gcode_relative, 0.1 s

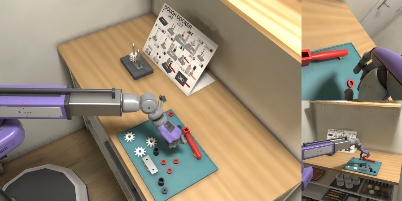R 560 -544 85, 0 1 -100, 21 -98 -1, 17, tips 17 23 104, 17 73 105, 6 36 87, -9 31 78, -18 33 71. Base. Camera 29 -940 1172, 45 44 -78, 70 -71 0

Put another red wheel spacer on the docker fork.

G91 G1 X-5.4 Y-9.2 Z-6.8 A-0.3 B-0.3 C-0.7 S16.4
